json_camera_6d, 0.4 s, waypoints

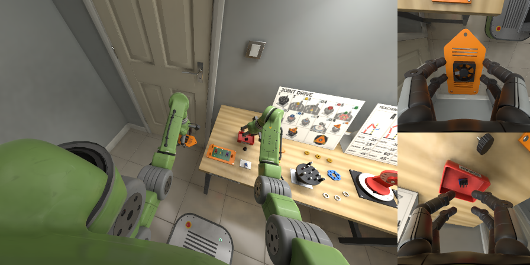R 304 1 819, -7 28 96, -99 13 -11, 29, tips 19 -22 147, 18 23 147, -18 22 146, -18 -22 147. L -80 35 736, 0 62 79, -31 75 -59, 67, tips 18 42 146, 18 -40 147, -18 -41 146, -18 42 147. Base. Camera 710, 0 -62 -79
{"right": {"position": [0.304, 0.001, 0.819], "rotation": [0.154, 0.951, -0.268, -0.986, 0.130, -0.107], "gripper": 0.029, "thumb": [0.019, -0.022, 0.147], "index": [0.018, 0.023, 0.147], "middle": [-0.018, 0.022, 0.146], "ring": [-0.018, -0.022, 0.147]}, "left": {"position": [-0.080, 0.035, 0.736], "rotation": [0.951, 0.239, -0.193, -0.308, 0.748, -0.588], "gripper": 0.067, "thumb": [0.018, 0.042, 0.146], "index": [0.018, -0.040, 0.147], "middle": [-0.018, -0.041, 0.146], "ring": [-0.018, 0.042, 0.147]}, "base": [0.000, 0.000, 0.000]}

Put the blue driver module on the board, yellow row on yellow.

{"right": {"position": [0.303, -0.006, 0.810], "rotation": [0.155, 0.950, -0.270, -0.986, 0.131, -0.107], "gripper": 0.029, "thumb": [0.019, -0.023, 0.147], "index": [0.018, 0.023, 0.147], "middle": [-0.018, 0.022, 0.146], "ring": [-0.018, -0.022, 0.146]}, "left": {"position": [-0.080, 0.035, 0.736], "rotation": [0.951, 0.240, -0.193, -0.308, 0.748, -0.588], "gripper": 0.052, "thumb": [0.018, 0.028, 0.145], "index": [0.018, -0.020, 0.143], "middle": [-0.018, -0.020, 0.143], "ring": [-0.018, 0.020, 0.143]}, "base": [0.000, 0.000, 0.000]}
